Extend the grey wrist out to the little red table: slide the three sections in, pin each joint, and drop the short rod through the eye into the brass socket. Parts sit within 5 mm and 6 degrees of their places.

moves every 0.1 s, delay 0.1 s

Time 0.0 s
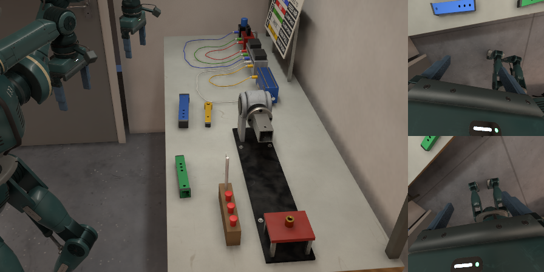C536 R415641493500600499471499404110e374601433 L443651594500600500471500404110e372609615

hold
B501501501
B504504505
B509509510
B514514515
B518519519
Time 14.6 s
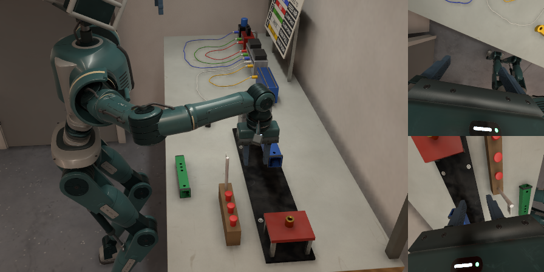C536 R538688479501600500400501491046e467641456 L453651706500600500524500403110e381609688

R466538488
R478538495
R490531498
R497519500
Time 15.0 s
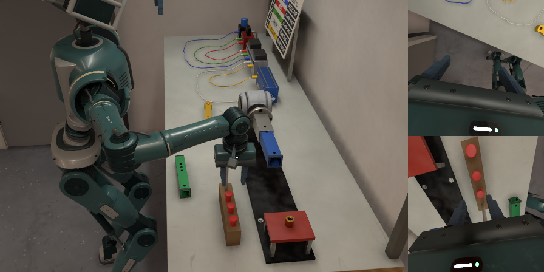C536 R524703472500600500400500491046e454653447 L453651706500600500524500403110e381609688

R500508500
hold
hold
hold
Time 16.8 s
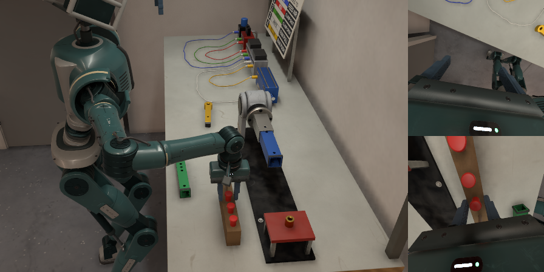C536 R522717474500600500400500491031e453655446 L453651706500600500524500403110e381609688

hold
hold
R500499500
R500492500
R500483500
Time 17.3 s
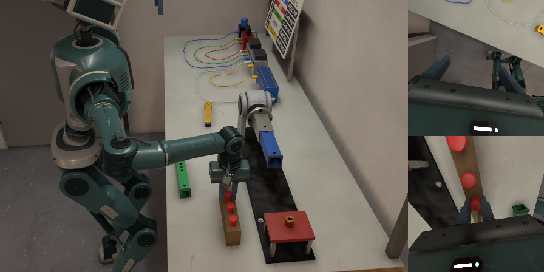C536 R522717474500600500400500491022e453655446 L453651706500600500524500403110e381609688

R500474500
R501466500
R504461502
R509459505
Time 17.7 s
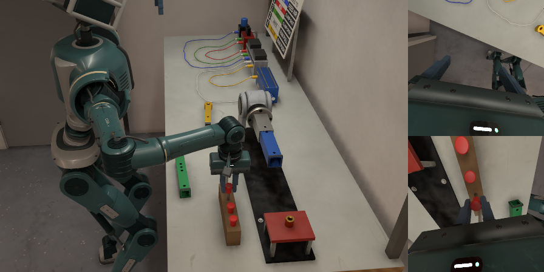C536 R522707474500600500400500491022e452655446 L453651706500600500524500403110e381609688

R519461514
R528464524
R531469533
R530473538
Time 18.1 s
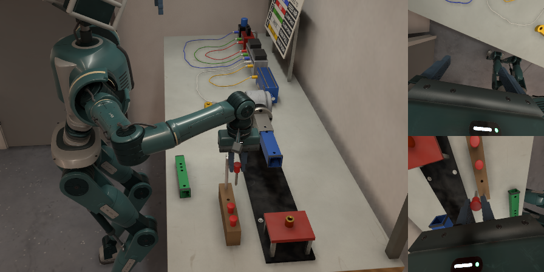C536 R529690479500600500400500491022e461647451 L453651706500600501524500403110e381609688

R528476542
R525478545
R524478547
R522480548
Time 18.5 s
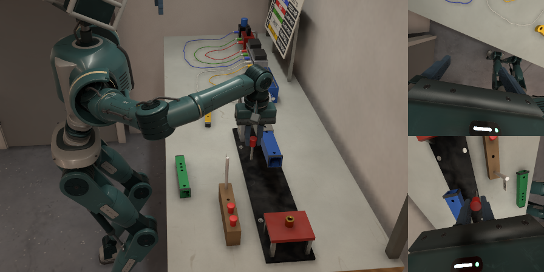C536 R541679497500600500400500491022e475637463 L453651706500600501524500403110e381609688

R521481549
R519483548501500500500
R518486546
R516491541
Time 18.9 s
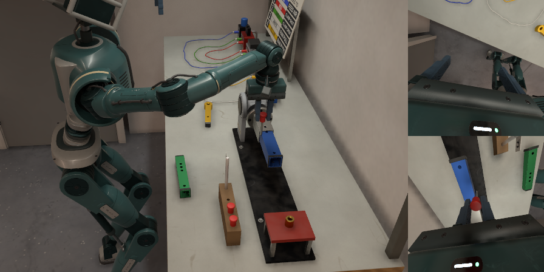C536 R550671517499600500400499491022e487631480 L453651706500600501524500403110e381609688

R511501527
R506509512
R502508503
hold
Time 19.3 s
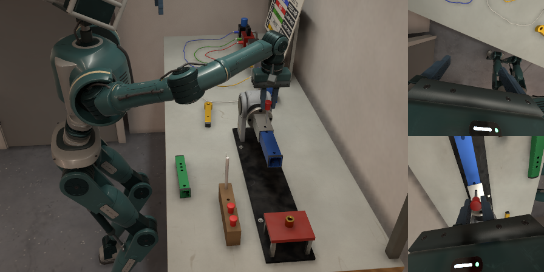C536 R555671529499600500400500491022e492630491 L453651706500600500524500403110e381609688

R500500500
hold
R500501500
R499503502
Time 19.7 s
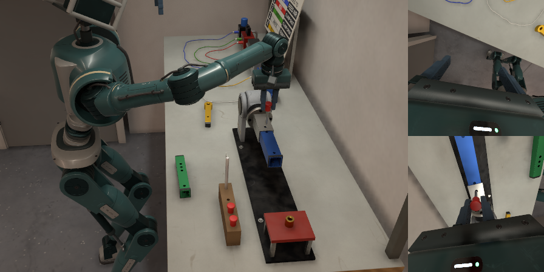C536 R555672530500600500400500491022e492631491 L453651706500600500524500403110e381609688

R499506504500500499500
R499508504
R500509502
R500510500
